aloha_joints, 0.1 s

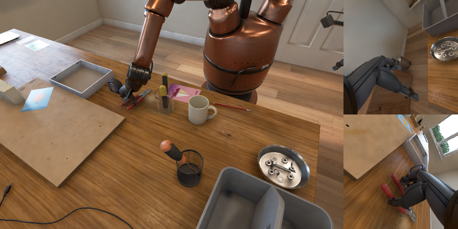R joints 47 52 -18 81 130 -45 -57, 228 -650 786, -4 9 -100, -77 -64 -3, 48, tips 13 9 105, 17 70 105, 3 69 105, -11 65 102. L joints -45 50 -32 85 -20 24 39, 593 -28 1032, 0 0 -100, -100 0 0, 81, tips 13 10 103, 18 -89 104, 3 -89 105, -11 -90 102. Torso joints 130. Camera 881 -596 1359, -67 14 -73, 25 97 -5
[-0.786, 0.875, -0.559, 1.487, -0.355, 0.419, 0.682, 1.00, 0.013, 0.010, 0.103, 0.018, -0.089, 0.104, 0.003, -0.089, 0.105, -0.011, -0.090, 0.102, 0.812, 0.902, -0.313, 1.409, 2.275, -0.792, -0.999, 0.59, 0.013, 0.009, 0.105, 0.017, 0.070, 0.105, 0.003, 0.069, 0.105, -0.011, 0.065, 0.102, 0.130]

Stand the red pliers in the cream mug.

[-0.786, 0.875, -0.559, 1.488, -0.355, 0.418, 0.682, 1.00, 0.013, 0.010, 0.103, 0.018, -0.089, 0.104, 0.003, -0.089, 0.105, -0.011, -0.090, 0.102, 0.721, 0.818, -0.436, 1.592, 2.176, -0.617, -0.761, 0.41, 0.015, 0.042, 0.097, 0.017, 0.051, 0.102, 0.003, 0.059, 0.103, -0.010, 0.062, 0.102, 0.130]
